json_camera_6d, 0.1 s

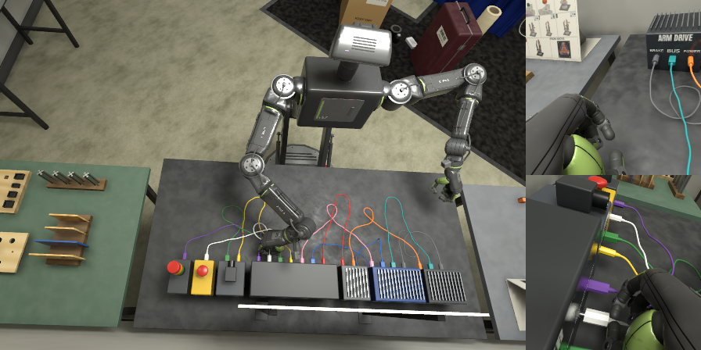R 24 317 1195, -11 71 70, -98 -21 5, 0, tips 16 37 106, 20 52 108, 7 45 63, -10 43 56, -22 41 50. L 726 89 1251, -35 58 74, -62 -74 28, 5, tips 18 -32 107, 18 -61 108, 7 -44 74, -10 -40 66, -22 -39 60. Base. Camera 1258, 6 -40 -92
{"right": {"position": [0.024, 0.317, 1.195], "rotation": [-0.182, 0.674, -0.716, -0.977, -0.209, 0.052], "gripper": 0.000, "thumb": [0.016, 0.037, 0.106], "index": [0.020, 0.052, 0.108], "middle": [0.007, 0.045, 0.063], "ring": [-0.010, 0.043, 0.056], "little": [-0.022, 0.041, 0.050]}, "left": {"position": [0.726, 0.089, 1.251], "rotation": [-0.705, 0.353, -0.615, -0.615, -0.735, 0.283], "gripper": 0.005, "thumb": [0.018, -0.032, 0.107], "index": [0.018, -0.061, 0.108], "middle": [0.007, -0.044, 0.074], "ring": [-0.010, -0.040, 0.066], "little": [-0.022, -0.039, 0.060]}, "base": [0.000, 0.000, 0.000]}

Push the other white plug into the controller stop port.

{"right": {"position": [0.025, 0.322, 1.192], "rotation": [-0.179, 0.673, -0.717, -0.978, -0.204, 0.052], "gripper": 0.000, "thumb": [0.018, 0.044, 0.103], "index": [0.021, 0.045, 0.104], "middle": [0.007, 0.045, 0.063], "ring": [-0.010, 0.043, 0.056], "little": [-0.021, 0.041, 0.051]}, "left": {"position": [0.727, 0.091, 1.251], "rotation": [-0.705, 0.354, -0.614, -0.615, -0.736, 0.283], "gripper": 0.005, "thumb": [0.018, -0.032, 0.107], "index": [0.018, -0.061, 0.108], "middle": [0.006, -0.044, 0.073], "ring": [-0.010, -0.040, 0.066], "little": [-0.021, -0.039, 0.059]}, "base": [0.000, 0.000, 0.000]}
